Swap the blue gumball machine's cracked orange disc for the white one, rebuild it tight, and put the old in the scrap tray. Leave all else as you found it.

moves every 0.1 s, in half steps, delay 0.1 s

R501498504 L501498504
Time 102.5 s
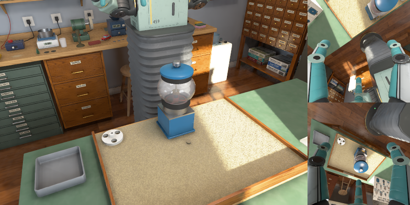C534 R476534464500600500595500532142t500418647i571541647m429541647e416508477 L563528476500600500405500468142t500582647i571459647m429459647e605491528

B502496500
B506487500
B512474500
B518462500
B524452500
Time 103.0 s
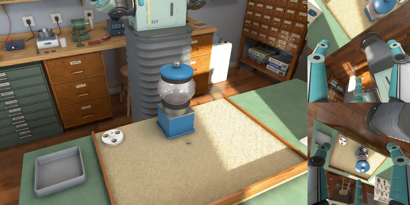C534 R473534460499600500595501532142t500418647i571541647m429541647e412508473 L560528472499600500405499468142t500582647i571459647m429459647e601491524

R486502491 B527444500
B529441500
B528441500
B526446500
B522453500
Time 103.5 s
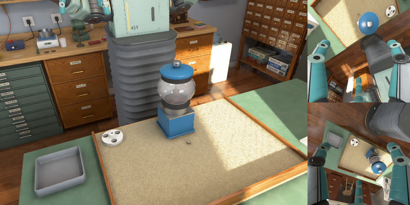C534 R448535436500600501595499532142t500418647i571541647m429541647e390508452 L534528448500600501405501468142t500582647i571459647m429459647e579491503

B518463500
B512474500
B506488500
hold
hold
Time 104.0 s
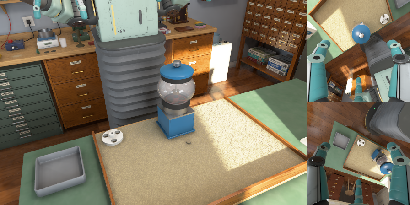C534 R436535425501600501595499532142t500418647i571541647m429541647e377507439 L523528437501600501405501468142t500582647i571459647m429459647e567491491

hold
hold
hold
hold
hold
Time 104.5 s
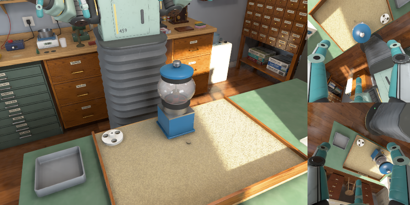C534 R437534426500600500595500532142t500418647i571541647m429541647e377508439 L524528438500600500405500468142t500582647i571459647m429459647e566491490

hold
hold
hold
hold
hold
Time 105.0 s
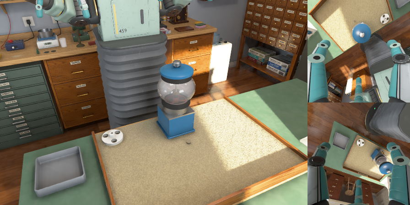C534 R438534426500600500595500532142t500418647i571541647m429541647e377508439 L524528438500600500405500468142t500582647i571459647m429459647e566491490

R506508494t500503500i497499500m503499500 L499500501500508500500t500497500i497502500m503502500
R513520485t500512500i490494500m510494500e509506492 L499504501500518500500t500488500i490506500m510506500
R526542469500498500500i490494500m510494500e514510486 L497508500500532500500t500488500i490506500m510506500
R535562452500496500500t500510499i491495499m509495499e520520478 L494514497500546500500t500490500i490505500m510505500
R541578438t500507499i491495499m509495499 L493518496500556500500t500493500i490505500m510505500
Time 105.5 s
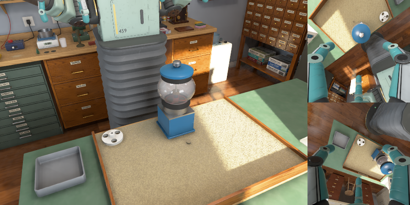C534 R439538423500600500595500532125t500429647i561535647m439535647e378509438 L524529438500600500403500478125t500570647i561465647m439465647e566491490

R544588430500496500500t500506500i490494500m510494500 L493520496500564500500t500495500i490506500m510506500
R545594426500496500500t500505500i489494500m510494500 L492522494500568500500t500495500i491506500m509506500
R545596426499496499500t500506500i489494500m511494500 L492524494499570501500t500494500i491506500m509506500
R545592429499494499500t500507500i490494500m510494500 L492526494500568500500t500493500i490506500m510506500
R541584433t500508500i490494500m510494500 L492528494499568501500t500492500i490506500m510506500
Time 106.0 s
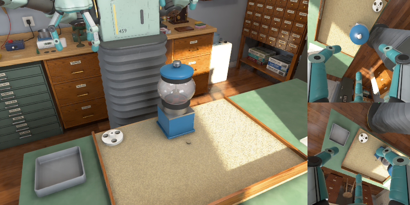C534 R448556409500600501594500535096t500439646i546527646m454527646e384516431 L522533436500600500402500521098t500561647i547473647m453473647e566492488

R535568447497496500500t500509500i490494500m510494500 L492528494500568500500t500491500i490506500m510506500
R526550464t500509500i490494500m510494500 L492530494500570500500t500491500i490506500m510506500
R517530480t500509500i490494500m510494500 L492532494500570500500t500492500i489506500m511506500
Rt500511500i490494500m510494500 L493536496500570500500t500491500i489506500m511506500
Rt500512500i490494500m510494500 L493540496500568500500t500488500i490505500m510505500
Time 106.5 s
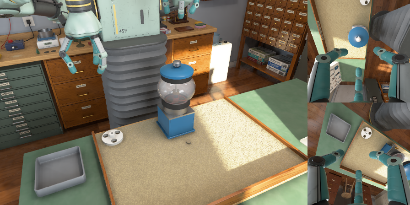C534 R453567400500600500593500537065t500453646i532518647m468518647e390524426 L521539434500600500422500562066t500548647i532482647m468482647e566495486

R501498501500500500500t500512500i496497500m504498500 L493544496500568500500t500488500i495503500m505503500
Rt500512500i496498500m505498500 L492552497500566500500t500487500i497502500m503502500
Ri499500500m501500500 L493560496499564501500t500496499i494504498m506504498
Rt500509497i485492494m515491494 L494572497499552501500t500484494i479512490m521512490
Rt500502500i499499500m501499500 L496580499500540500500t500496499i497502499m503502499
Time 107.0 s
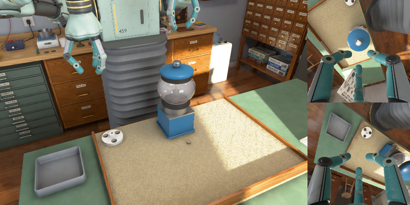C534 R453568399500600500593500537041t500470646i524514647m476514647e390525425 L519549433500600500456500590040t500533646i522487646m478487646e568500483

Rt500507498i492495497m508495497 L499576501500524500500t500487497i489506495m511506495
Rt500517494i483490491m517490491 L500564500t500503503i511493505m489493505
Rt500501500i500500501m500500501 L501542501
Rt500495503i509505504m491505504
hold
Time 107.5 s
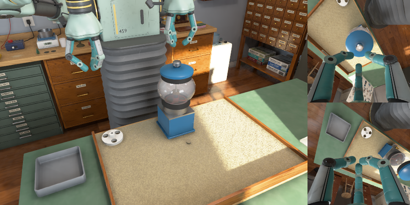C534 R454568399500600500593500537015t500480643i511506642m489506642e390525425 L519562432500600500469500595035t500527646i521488646m479488646e571508479

Lm498499500
L500498503
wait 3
R501496504 L501496504
R501494507
hold
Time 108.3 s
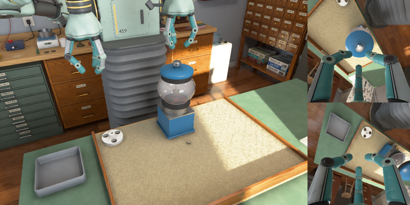C534 R453568399500600500593500537036t500474647i522513647m478513647e390525425 L519563432500600500469500595039t500528647i524486647m476486646e571508479

hold
L501496504
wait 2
L500512506
L499530504
L499560504
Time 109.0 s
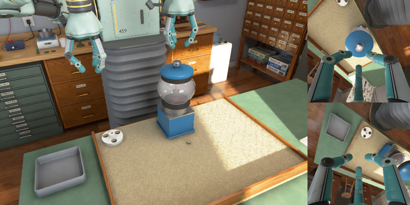C534 R454567400500600500593500537036t500474647i522513647m478513647e390524425 L519563432500600500469500595039t500528647i524486647m476486646e571508479

L501578501
L503580503
L503568506
L501550507
L500534506
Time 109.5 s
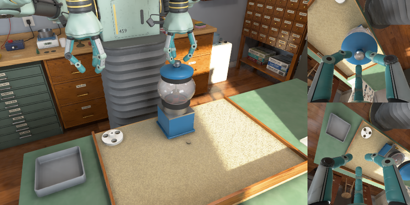C534 R454567400500600500593500537036t500474647i522513647m478513647e390524425 L519577432500600500469500595039t500528647i524486647m476486646e573516476

L500520506
hold
hold
hold
hold
Lt500496500i496503500m503502500
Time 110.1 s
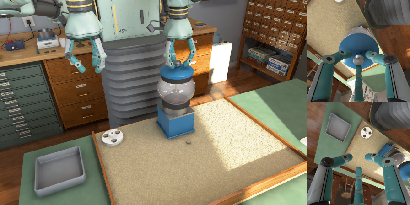C534 R454567400500600500593500537036t500474647i522513647m478513647e390524425 L519581433500600500469500595039t500528647i524486647m476486646e574519476

L500498503500498500500t500488500i489506500m510506500
Lt500488500i489506500m510506500
L500498503500496500500t500488500i490506500m510506500
Lt500496498i495503497m503502498
L501500501500490500500t500491494i488508492m510506493
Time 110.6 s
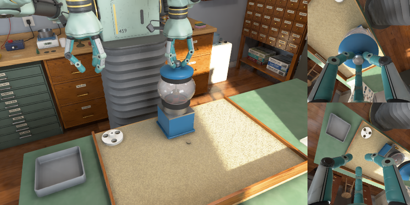C534 R453567400500600500593500537036t500474647i522513647m478513647e390524425 L519580433500600500468500595025t500520649i517489649m482489648e574519476

L501500501500456500500t500485491i481512487m517510488e503518494
L501498501500414500500t500484491i480512487m518511489
L500496503499380501500i480511488
L501496504499362501500i481510489m517510491
L503496503500356500500t500484493
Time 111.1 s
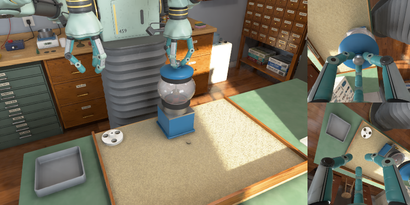C534 R454567400500600500593500537036t500474647i522513647m478513647e390524425 L519581433500600500431500573023t500520646i517491647m483490646e575521475

L501496501500354500500
L501496501500354500500
L501496501500354500500
L501496501500354500500
L500496503500354500500e497526489
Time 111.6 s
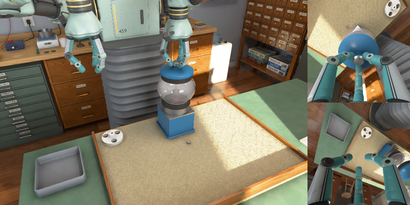C534 R453567400500600500593500537036t500474647i522513647m478513647e390524425 L518581433500600500401500485023t500520647i517490647m483490646e576525474

L500496503500354500500
L501496504500356500500
L501496504500356500500
L501496504500354500500
L501496504501354499500e497534489
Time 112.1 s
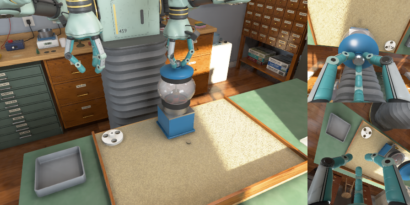C534 R454567400500600500593500537036t500474647i522513647m478513647e390524425 L518581433500600500456500410023t500519647i517490647m483490646e576530473

L501496504500354500500
L501496504500354500500
L500496506500354500500i481512488
L499494504500354500500
L499494504500354500500
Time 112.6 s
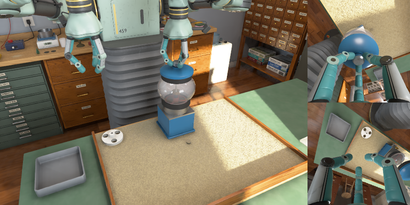C534 R454567400500600500593500537036t500474647i522513647m478513647e390524425 L518581432500600500549500413023t500519647i517491647m483490646e576536471

L500494503500356500500
L500494503500356500500e492538489
L500494503500356500500e490524490
L500496503500354500500e494516494
L500496503500354500500
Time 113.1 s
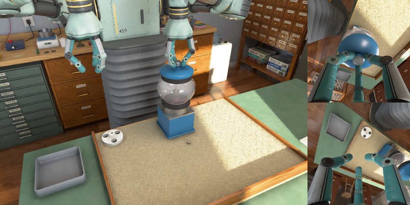C534 R454567400500600500593500537036t500474647i522513647m478513647e390524425 L519581432500600500600500491023t500520647i517491647m483490646e575542469

L500496503500354500500e499504499
L500496503500354500500
L500494503500362500500
L499496501500398500500
L500496503500440500500
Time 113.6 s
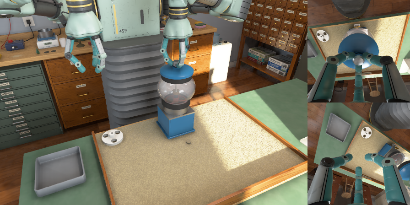C534 R454567400500600500593500537036t500474647i522513647m478513647e390524426 L519581433500600500565500576023t500520647i517491647m483490646e574544469

hold
hold
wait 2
Lt500488494i485508492m512508493
L499494501499508501500t500496498i495503498m504503498
L500494500499544501500t500501500i501500500m499500500
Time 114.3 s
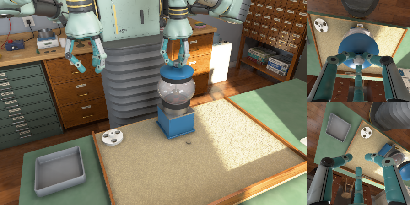C534 R454567400500600500593500537036t500474647i522513647m478513647e390524425 L519581433500600500551500586023t500520647i517491647m483490646e574545468

L501494501500586500500t500502500i502499500m498499500
L501496501500620500500t500502500i503499500m498498500
L500498503500638500500t500504500i503498500m497497500
L500498503500644500500i504498499
L500498503500646500500i503498499
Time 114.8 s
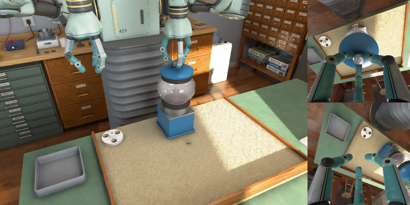C534 R454567400500600500593500537036t500474647i522513647m478513647e390524425 L519580432500600500587500549031t500524647i520489647m480489646e575541469

L501498504500646500500i501499500
L501498504500644500500
L501498504500644500500m499500500
L500496503500644500500
L500496503500646500500
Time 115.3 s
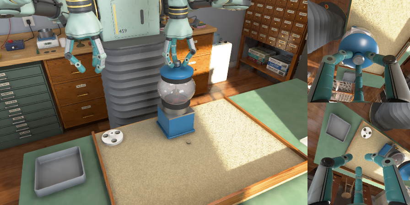C534 R454567400500600500593500537036t500474647i522513647m478513647e390524425 L518580432500600500590500456035t500526647i523487647m478487646e576534471

L500498503500646500500e500478506
L501498504500646500500
L501498504500646500500
L500498503500646500500
L500498503500646500500
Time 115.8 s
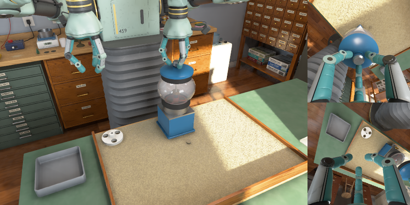C534 R454567400500600500593500537036t500474647i522513647m478513647e390524425 L518580432500600500515500401036t500526647i522487647m478487647e576528473

L500498503500646500500
L500496503500646500500
L500496503500646500500
L501496504500646500500
L501498504501646501500
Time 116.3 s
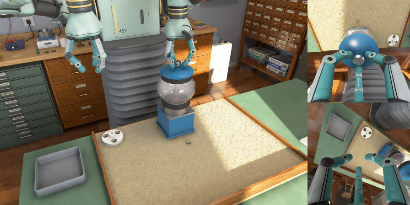C534 R454567400500600500593500537036t500474647i522513647m478513647e390524425 L518580433501600500427500432036t500526647i522487647m478487647e575523474

L503498503501646501500
L501498501500646500500
L501498501499646501500e496490501
L500496503499646501500
L501498504500646500500
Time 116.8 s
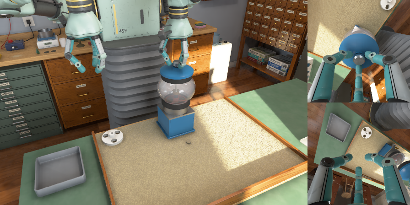C534 R454567400500600500593500537036t500474647i522513647m478513647e390524425 L519580433500600500403500522036t500526647i522487647m478487647e574519475

L501496504500644500500
L500496503500638500500
L500496503500602500500
L500498503500560500500
L500498503500526500500
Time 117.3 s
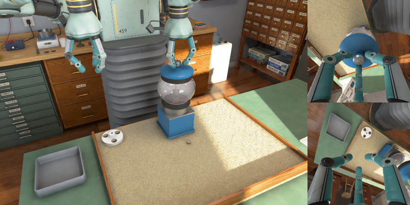C534 R454567400500600500593500537036t500474647i522513647m478513647e390524425 L519580433500600500459500591036t500526647i522487647m478487647e574517476

hold
hold
hold
L500498503500498500500t500495500i496502500m504502500
Lt500487500i489506500m510506500
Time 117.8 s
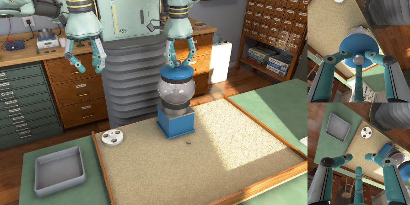C534 R454567400500600500593500537036t500474647i522513647m478513647e390524425 L519580433500600500470500595036t500526647i522487647m478487647e574516476

L501500501500496500500t500487500i489506500m510506500
L501500501500490500500t500498499i497501499m503501500
L501502501500454500500t500494495i493504495m507504495
L501502501500414500500t500488492i486508490m515509490
L501500501500380500500t500486493i484508491
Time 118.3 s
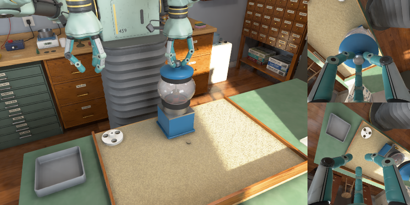C534 R453567400500600500593500537036t500474647i522513647m478513647e390524425 L518580433500600500459500591024t500520647i517491647m483489647e574516476

L500498503500362500500t500489495i488505494m511508494e504522493
L500496503499356499500
L500496503499354499500t500489495i487505494m512509493
L500496503499354499500t500488495i485506493m514510492
L500496503499354501500t500486493i483507491m516511490
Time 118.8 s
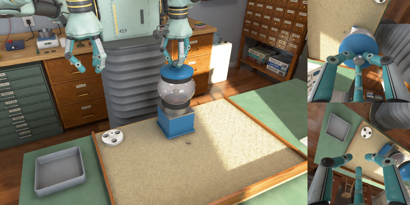C534 R454567400500600500593500537036t500474647i522513647m478513647e390524425 L518580433500600500403500524023t500519646i517491646m483490646e574519475

L501496504499354501500m517512489
L501496504500354500500m517512490
L501496504500356500500
L500496503500354500500
L500496503500354500500e502528490
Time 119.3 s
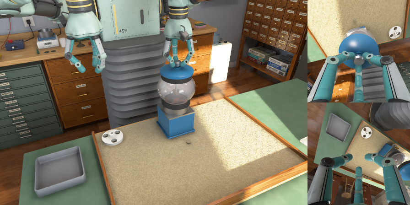C534 R454567400500600500593500537036t500474647i522513647m478513647e390524425 L518580433500600500425500434023t500519646i517491646m483490646e575523474

L501496504500354500500
L500496503500354500500
L500496503500354500500i482507490m516513490
L499496504500354500500
L499496504500354500500
